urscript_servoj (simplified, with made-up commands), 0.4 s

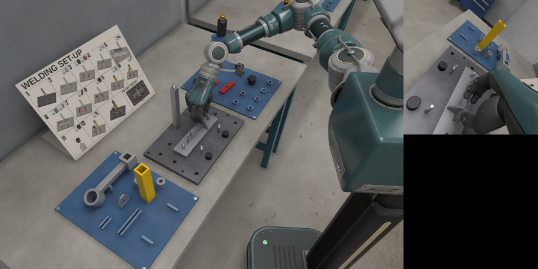R joints 72 85 -90 109 114 -46 -52, 434 -285 83, 0 5 -100, 49 87 4, 22, tips 15 28 124, 24 66 126, 6 65 126, -10 40 64, -22 39 56. Torso joints 688. Base. Camera 399 471 860, 3 -65 -76, -100 -6 1
servoj([1.2570, 1.4750, -1.5651, 1.9005, 1.9967, -0.7985, -0.9033])
rq_move(196)
set_thumb([0.015, 0.028, 0.124])
set_index([0.024, 0.066, 0.126])
set_middle([0.006, 0.065, 0.126])
set_ring([-0.010, 0.040, 0.064])
set_little([-0.022, 0.039, 0.056])
set_torso([0.688])
set_base([0.000, 0.000, 0.0000])

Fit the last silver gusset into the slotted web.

servoj([1.3134, 1.4939, -1.5085, 1.9615, 1.9196, -0.8538, -0.7025])
rq_move(194)
set_ring([-0.010, 0.040, 0.065])
set_little([-0.021, 0.039, 0.059])
